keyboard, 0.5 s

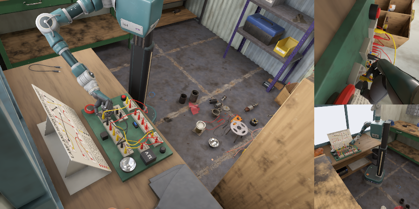R -141 950 733, 3 47 -88, 100 0 3, 4, tips 19 32 107, 19 57 108, 6 45 63, -10 43 55, -22 42 51. Base. Camera 1791, 10 74 67, 99 -14 0

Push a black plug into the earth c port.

> z6 thumb -1 -2 0 index -1 8 0 middle 0 -1 8 ring 0 -2 7 little 0 -1 5
